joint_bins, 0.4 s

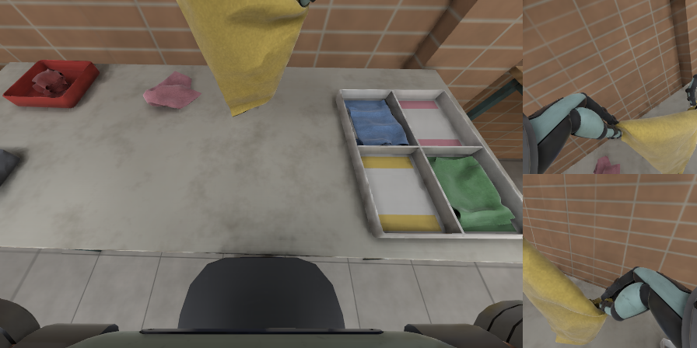R joints 105 70 -57 110 101 -68 103, 559 -65 332, 7 64 -76, 100 0 8, 1, tips 13 34 103, 17 47 105, 3 50 105. L joints 131 78 -73 97 122 -80 78, 552 151 438, 16 -39 -91, -97 9 -21, 0, tips 12 -33 106, 18 -43 106, 3 -36 104. Torso joints 157. Base. Head 0 49. Camera 192 1 449, 46 0 -89, 0 -100 0

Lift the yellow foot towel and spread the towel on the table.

128 127 128 127 127 128 128 0 128 128 128 128 128 128 128 128 128 128 128 128 128 128 128 128 0 128 128 128 128 128 128 128 128 128 128 128 128 128 128 128
